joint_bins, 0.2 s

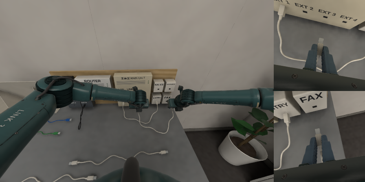R joints 97 52 -120 105 -125 50 -110, 541 -262 873, 51 0 -86, 0 -100 0, 12. L joints 90 5 -111 84 -121 67 -89, 544 -33 875, 51 0 -86, 0 -100 0, 12. Torso joints 391. Base. Camera 117 -4 1334, 80 -4 -60, -5 -100 0

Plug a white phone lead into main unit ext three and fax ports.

118 115 128 103 132 116 122 0 119 121 126 101 129 116 114 0 130 128 128 128
